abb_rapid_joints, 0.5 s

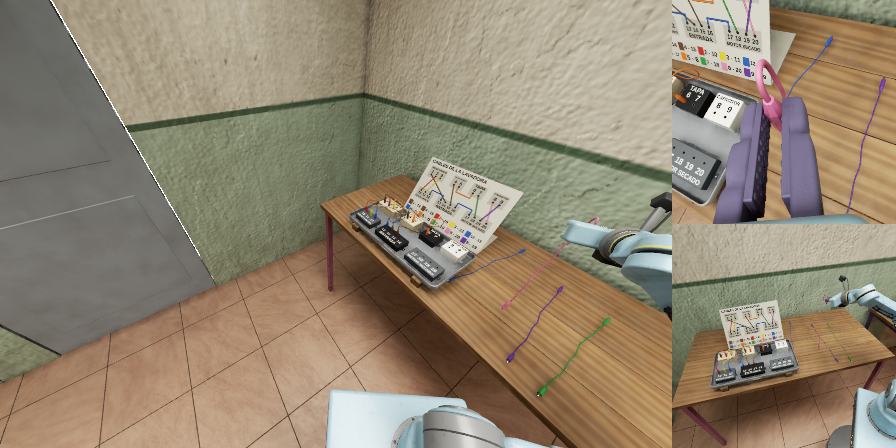R joints 101 87 129 123 92 -87 72, 429 -364 402, 85 -36 -39, -39 -92 0, 9. Torso joints 582. Base. Camera 25 190 739, 76 5 -65, 6 -100 0
MoveAbsJ [101.1,86.5,128.8,122.7,91.9,-87.0,71.9], vmax, fine, tool0;
g_MoveTo 8.9;
Set_torso [582.1];
Set_base [0.0,0.0,0.0];

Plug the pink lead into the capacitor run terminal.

g_MoveTo 0.0;
